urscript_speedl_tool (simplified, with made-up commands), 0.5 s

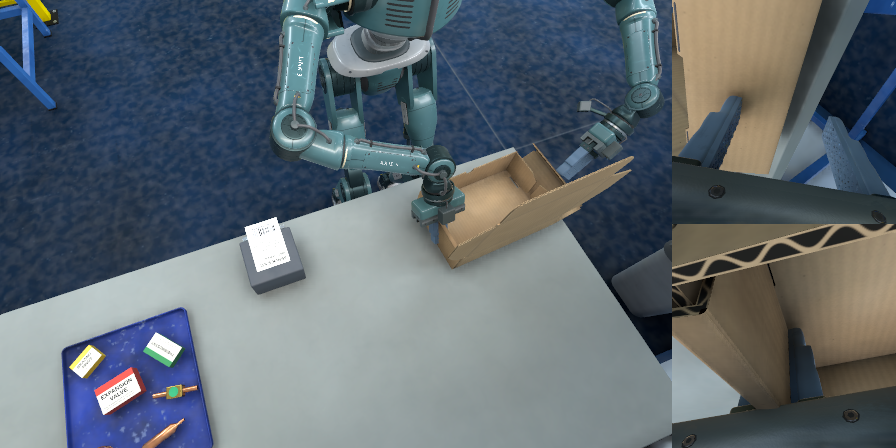R 239 852 354, 17 90 -40, 92 0 40, 9. L 561 808 508, -56 70 -44, 65 70 28, 66. Base. Camera 876, -1 91 42, 100 1 0

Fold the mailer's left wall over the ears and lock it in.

right: speedl(in_tool([0.000, 0.000, 0.000, 0.00, 0.00, 0.00]), a=5)
right: rq_move(255)
left: speedl(in_tool([0.008, -0.130, 0.074, -0.12, -0.06, 0.02]), a=5)
left: rq_move(88)
set_base([0.000, 0.000, 0.000])
